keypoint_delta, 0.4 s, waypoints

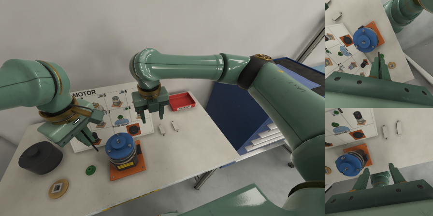R -37 369 306, 1 100 0, 96 -1 29, 56. L -222 340 194, 0 100 1, -42 1 -91, 4. Base. Camera 629, 0 72 70, 100 0 0

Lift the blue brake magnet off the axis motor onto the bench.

R404501468485499495512500504 L456492475517499504481499497 B500500500
